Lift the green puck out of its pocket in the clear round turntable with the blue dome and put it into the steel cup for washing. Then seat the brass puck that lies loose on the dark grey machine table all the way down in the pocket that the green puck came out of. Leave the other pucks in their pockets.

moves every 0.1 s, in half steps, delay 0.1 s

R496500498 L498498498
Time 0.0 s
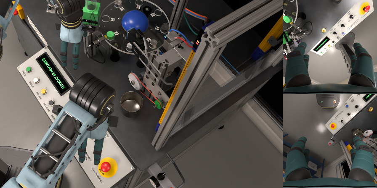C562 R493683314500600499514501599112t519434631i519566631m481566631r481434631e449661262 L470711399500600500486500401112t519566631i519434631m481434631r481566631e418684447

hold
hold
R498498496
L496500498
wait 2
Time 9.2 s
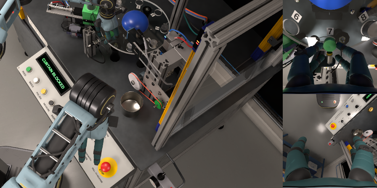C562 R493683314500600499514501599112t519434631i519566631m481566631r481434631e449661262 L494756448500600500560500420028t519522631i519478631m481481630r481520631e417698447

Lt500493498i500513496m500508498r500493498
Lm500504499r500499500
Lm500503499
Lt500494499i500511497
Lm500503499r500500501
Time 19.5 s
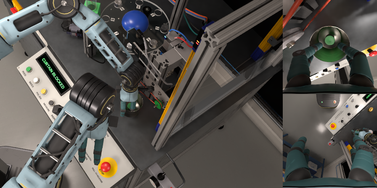C562 R493683314500600499514501599112t519434631i519566631m481566631r481434631e449661262 L519773382500600500504500400035t519527631i519476630m481446631r481554631e461677415

Lt500506500i500497501
Li500497501
Lt500501500i500497500
L498494498t500498501i500495501
L496484498t500495501i500493501
L494470499t500494501i500493501
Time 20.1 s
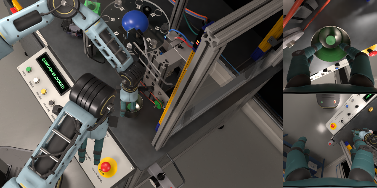C562 R493683314500600499514501599112t519434631i519566631m481566631r481434631e449661262 L519772381500600500504500400042t519530631i519473631m481446631r481554631e461676415

L494458501t500498500i500496500
L490452501i500501500
L490464501t500502499i500503499
hold
Li500502500
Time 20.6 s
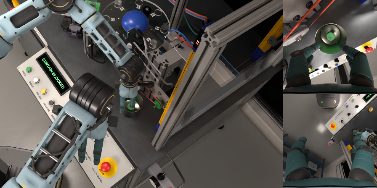C562 R492683314500600499514501599112t519434631i519566631m481566631r481434631e449661262 L518764382501600500504499400042t519527631i519470631m481446631r481554631e459672417

hold
L494498499i500501500
L486496502500498500500
L475494507500496500500
L463492510500494500500
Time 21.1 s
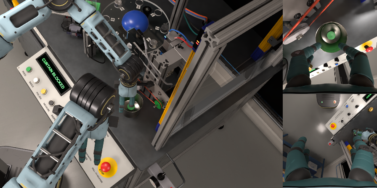C562 R493683314500600499514501599112t519434631i519566631m481566631r481434631e449661262 L516764382500600500504500400041t519528631i519471631m481446631r481554631e458672417

L453492513500490500500
L443490515500488500500
L438490517500486502500
L436492521500486502500
L435496526500482502500
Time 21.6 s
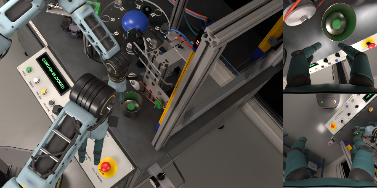C562 R493683314500600499514501599112t519434631i519566631m481566631r481434631e449661262 L506762386501600499512499401041t519528631i519472631m481446631r481554631e451669424

L435500530500478502500
L435504534500474502500
L436508536502472502500e447520546
L438510537502470502500e445528547
L440510539502470502500e439536547
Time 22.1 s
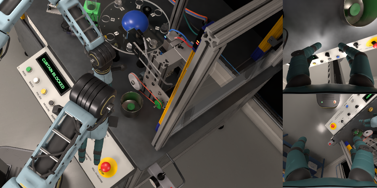C562 R493683314500600499514501599112t519434631i519566631m481566631r481434631e449661262 L492763393501600499530499405041t519528631i519472631m481446631r481555631e440670434

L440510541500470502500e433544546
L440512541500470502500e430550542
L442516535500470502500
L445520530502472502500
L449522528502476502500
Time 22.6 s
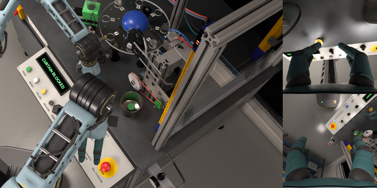C562 R492683315500600499514501599112t519434631i519566631m481566631r481434631e449661262 L479767402501600499553499415041t519528631i519472631m481446631r481555631e423679445

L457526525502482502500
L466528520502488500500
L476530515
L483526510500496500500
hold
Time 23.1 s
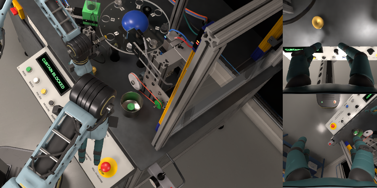C562 R493683314500600499514501599112t519434631i519566631m481566631r481434631e449661262 L472773406501600500560499420041t519528631i519472631m481446631r481555631e420674444

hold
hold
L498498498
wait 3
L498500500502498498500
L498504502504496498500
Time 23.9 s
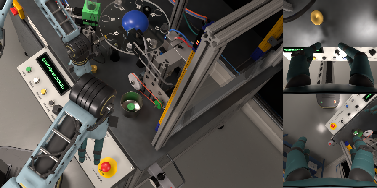C562 R493683314500600499514501599112t519434631i519566631m481566631r481434631e449661262 L471774407500600500561499421041t519528631i519472631m481446631r481555631e421674444

L501508506506490495500
L501510508507486493500
L503512512509482491500
L506514513511480491500
L508516515513478488500
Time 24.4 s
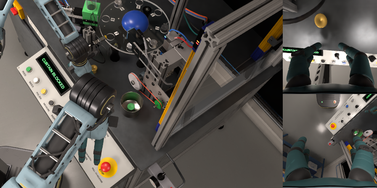C562 R493683314500600499514501599112t519434631i519566631m481566631r481434631e449661262 L473777409505600505569501428041t519528631i519472631m481446631r481555631e421676444

L506516515513476488500
L506516515513476488500
L504516516513478488500
L506514513511480489500
L503512512509482491500
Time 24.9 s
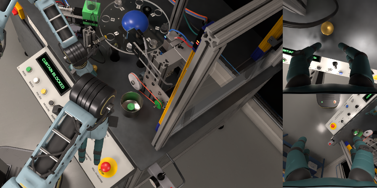C562 R493683314500600499514501599112t519434631i519566631m481566631r481434631e449661262 L474780413511598515580501439041t519528631i519472631m481446631r481555631e422680445

L503510510507486493500
L501508508507490495500
L500504504504494498500
hold
hold
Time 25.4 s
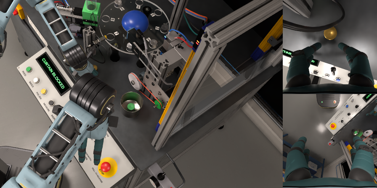C562 R493683314500600499514501599112t519434631i519566631m481566631r481434631e449661262 L475782415513597521585500447041t519528631i519472631m481446631r481555631e422684446

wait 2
L498500500
L500500504
L503502508
L505502509
L505502509
L505502509
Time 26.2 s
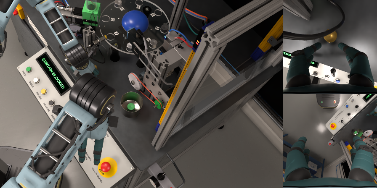C562 R493683314500600499514501599112t519434631i519566631m481566631r481434631e449661262 L476783417513597520585500447041t519528631i519472631m481446631r481555631e422685446

L505502509
L503502510
L503502510
L503502510
L505502509
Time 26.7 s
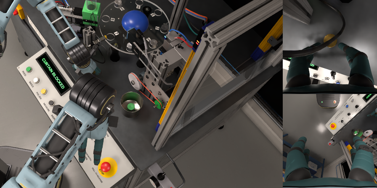C562 R493683314500600499514501599112t519434631i519566631m481566631r481434631e449661262 L478784420513597520585500447041t519528631i519472631m481446631r481555631e422685446

L505502509
L503502510
Lr500499499
L498498498500500500500r500498499
Lr500496499
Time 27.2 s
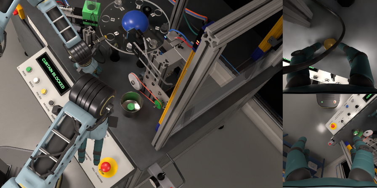C562 R493683314500600499514501599112t519434631i519566631m481566631r481434631e449661262 L479784421513597520585500447041t519528631i519472631m481445631r481555631e422685446

Lm500500501r500496500
Lr500500501
Lm500501502
hold
Lr500501500
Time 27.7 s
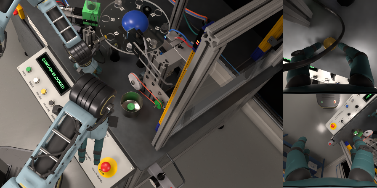C562 R493683314500600499514501599112t519434631i519566631m481566631r481434631e449661262 L479784421513597520585500447041t519528631i519472631m481445632r481554631e422685446

L498498500m500501499r500501500
L500498502m500499498
L500496504m500496497
L500494504m500499499
Lm500501500
hold
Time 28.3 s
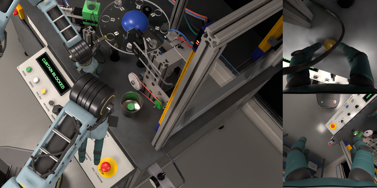C562 R493683314500600499514501599112t519434631i519566631m481566631r481434631e449661262 L479784422513597520585500447041t519528631i519472631m481444630r481554631e422684446

hold
Lt500490500i500510500
Lt500486501i500507502
Lt500486500i500507501
Lt500486500i500508501
Lt500484498
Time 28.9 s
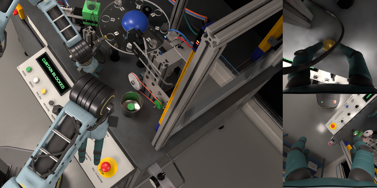C562 R493683314500600499514501599112t519434631i519566631m481566631r481434631e449661262 L479783421513597520585500447028t519518632i519475633m481445631r481554631e422684446

Lt500483496i500511499
Lt500478492
Lt500477489
Lt500480489
hold
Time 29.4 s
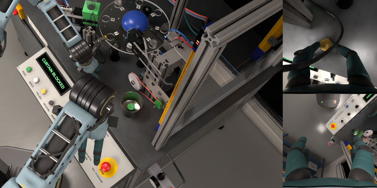C562 R493683314500600499514501599112t519434631i519566631m481566631r481434631e449661262 L479783421513597520585500447026t519509632i519467635m481445631r481554631e422684446

hold
hold
hold
Lt500505502i500482496m500513500r500488500
hold
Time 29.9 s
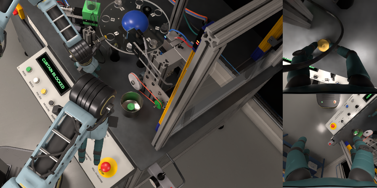C562 R493683314500600499514501599112t519434631i519566631m481566631r481434631e449661262 L479783421513597520585500447026t519505629i519463635m481446631r481554631e422684446

Lm500513500r500489500
Lm500512500r500489500
Lm500513500r500488500
Lm500512500r500488499
Lm500512500r500488500
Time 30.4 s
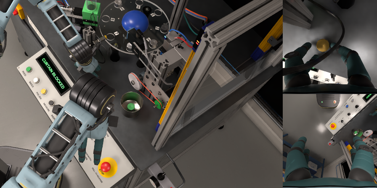C562 R493683314500600499514501599112t519434631i519566631m481566631r481434631e449661262 L479783422513597520585500447047t519509631i519446631m481466631r481536631e422684446

Lm500512500r500488500
Lt500505499i500508501m500506499r500494499
Lt500498495i500526500m500518494r500482494
Lt500510500i500509500m500503500r500496500
Li500509499
